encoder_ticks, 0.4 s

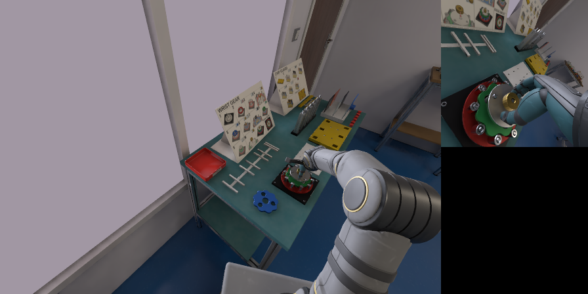R joints 18 26 13 103 -38 20 44, 562 -69 886, -3 1 -100, 94 -33 -3, 37, tips 13 15 104, 18 64 105, 4 64 105. Torso joints 505. Base. Camera 21 176 1483, 72 15 -68, 20 -98 0
2252,2347,2196,3225,1615,2270,2545,37,13,15,104,18,64,105,4,64,105,505,0,0,2048

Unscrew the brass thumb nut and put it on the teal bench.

1941,2488,1954,2985,1625,2724,3204,37,12,15,104,18,65,106,3,64,105,505,0,0,2048
